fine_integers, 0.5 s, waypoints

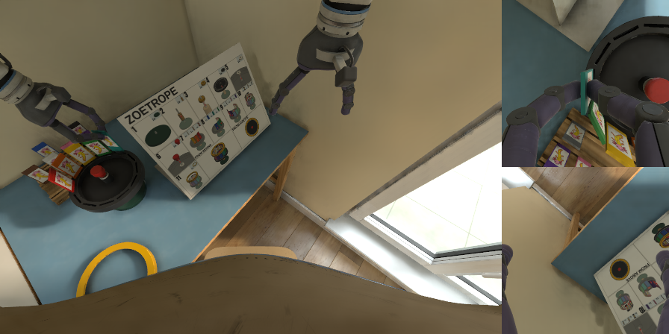R 392 -118 1043, 0 0 -100, 0 100 0, 126, tips 0 -74 146, 0 74 147. L 422 390 932, 10 -34 -93, -99 5 -12, 0, tips 0 8 145, 0 -8 146. Base. Camera 91 2 1327, 50 0 -86, 0 -100 0
39161,-11791,104334,-4,-31400,44,12610,0,-7440,14611,0,7365,14673,42250,38991,93167,20051,-21451,4834,0,0,759,14536,0,-763,14600,0,0,0

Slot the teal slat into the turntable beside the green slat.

39169,-11788,104320,-2,-31394,49,12610,0,-7436,14613,0,7360,14675,42337,39076,92935,20082,-21446,4894,0,0,-334,13988,0,876,13814,-4,3,0
